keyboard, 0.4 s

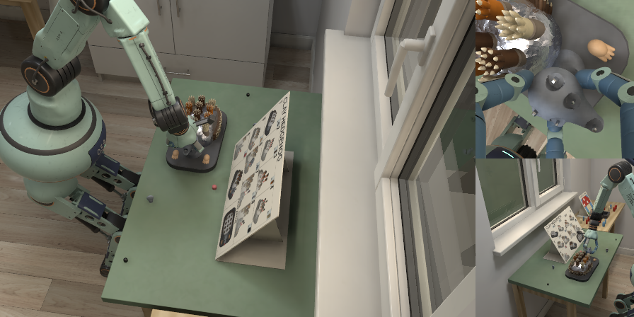R -125 1118 967, 11 90 42, -19 44 -88, 45, tips 0 -31 146, 27 15 146, -26 15 146. Base. Camera 1210, 2 78 63, 100 -2 0

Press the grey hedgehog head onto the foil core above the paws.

> d3 f5 w2 x15
